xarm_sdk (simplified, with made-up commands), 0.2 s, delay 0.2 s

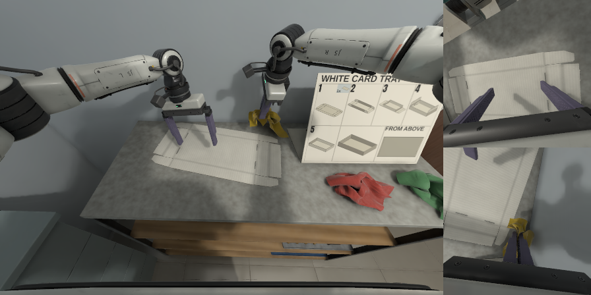R 634 -156 1000, 24 -1 -97, 97 -3 24, 4. L 532 91 957, -14 -18 -97, 21 96 -21, 128. Base. Head 0 49. Camera 148 0 1357, 66 0 -75, 0 -100 0
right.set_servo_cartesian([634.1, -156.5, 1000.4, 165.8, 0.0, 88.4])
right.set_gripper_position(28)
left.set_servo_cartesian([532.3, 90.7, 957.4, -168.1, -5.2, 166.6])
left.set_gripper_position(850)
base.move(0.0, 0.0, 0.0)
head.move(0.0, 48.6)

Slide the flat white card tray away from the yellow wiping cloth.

right.set_servo_cartesian([634.2, -156.3, 1000.7, 165.8, 0.0, 88.4])
right.set_gripper_position(0)
left.set_servo_cartesian([563.0, 94.7, 974.3, -178.3, -0.7, 166.2])
base.move(-0.2, -0.1, 0.0)
head.move(0.2, 48.5)
